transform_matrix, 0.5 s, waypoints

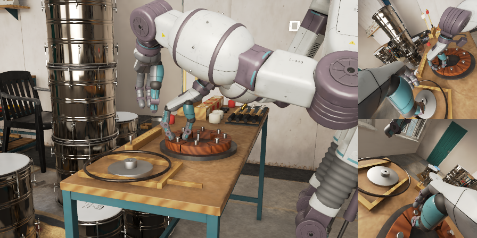R 517 183 69, 1 1 -100, 99 17 1, 24, tips 21 36 153, 34 80 155, 9 80 155. L 520 401 215, 0 0 -100, -64 76 0, 50, tips 21 -23 153, 29 -93 154, 6 -93 154. Camera 103 1283 390, 34 -91 -22, -94 -35 1
right matrix: -0.169 0.986 0.008 0.517 0.986 0.169 0.013 0.183 0.012 0.010 -1.000 0.069; gripper: 0.024; thumb: 0.021 0.036 0.153; index: 0.034 0.080 0.155; middle: 0.009 0.080 0.155
left matrix: -0.764 -0.645 -0.002 0.520 -0.645 0.764 -0.005 0.401 0.004 -0.002 -1.000 0.215; gripper: 0.050; thumb: 0.021 -0.023 0.153; index: 0.029 -0.093 0.154; middle: 0.006 -0.093 0.154

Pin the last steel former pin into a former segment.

right matrix: -0.222 0.975 -0.001 0.565 0.975 0.222 0.002 0.196 0.002 -0.001 -1.000 0.101; middle: 0.009 0.081 0.155
left matrix: -0.764 -0.645 -0.001 0.520 -0.645 0.764 -0.005 0.401 0.004 -0.003 -1.000 0.215; thumb: 0.022 -0.023 0.153; index: 0.029 -0.092 0.154; middle: 0.005 -0.094 0.154
